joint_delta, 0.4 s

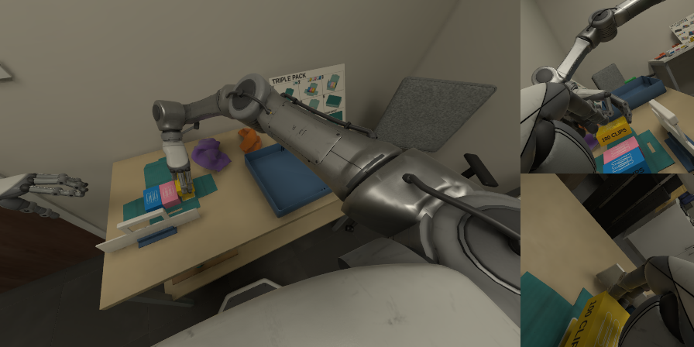R joints 92 9 -118 39 -22 89 23, 591 98 73, -1 23 -97, -100 -6 0, 88, tips 10 -2 134, 26 103 136, 7 103 136, -11 47 60. L joints 32 71 -22 80 142 -88 -72, 547 401 151, -12 -50 -86, -10 86 -49, 104, tips 9 10 133, 25 -112 135, 6 -112 136, -11 -113 131. Torso joints 675. Base. Camera 128 -24 588, 59 -23 -78, -36 -93 0

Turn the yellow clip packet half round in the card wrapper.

R539566473631564387594485t496531500i499486501m500486499r500500500 L498498506501497498503500t501499501i500500500m500500499r500500500 B500500500
